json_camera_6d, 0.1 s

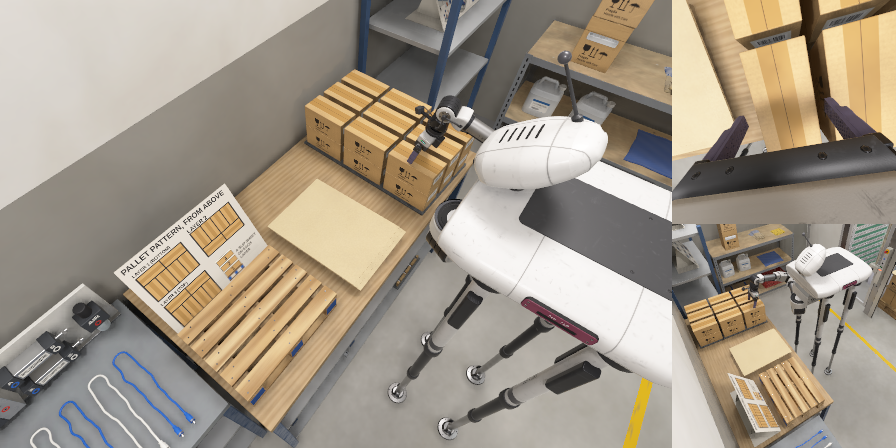R 303 -263 1358, -20 40 89, 64 -64 43, 107. Base. Camera 2081, 0 -56 -83
{"arm": {"position": [0.303, -0.263, 1.358], "rotation": [-0.742, -0.657, 0.132, 0.640, -0.637, 0.430], "gripper": 0.107}, "base": [0.000, 0.000, 0.000]}

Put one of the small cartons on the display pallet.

{"arm": {"position": [0.303, -0.246, 1.382], "rotation": [-0.743, -0.656, 0.132, 0.639, -0.637, 0.431], "gripper": 0.107}, "base": [0.000, 0.000, 0.000]}
